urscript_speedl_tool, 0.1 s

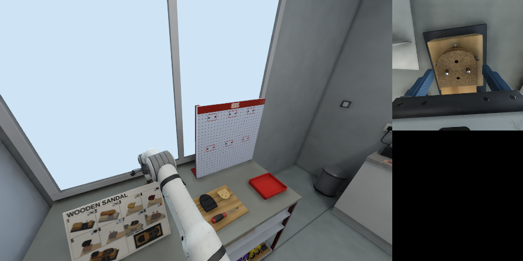R -321 742 670, 0 100 0, -57 0 82, 94. Base. Camera 843, 0 43 90, 100 0 0

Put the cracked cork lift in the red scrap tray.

speedl(in_tool([0.000, 0.000, 0.000, 0.00, 0.00, 0.00]), a=5)
rq_move(131)
set_base([0.000, 0.000, 0.00])
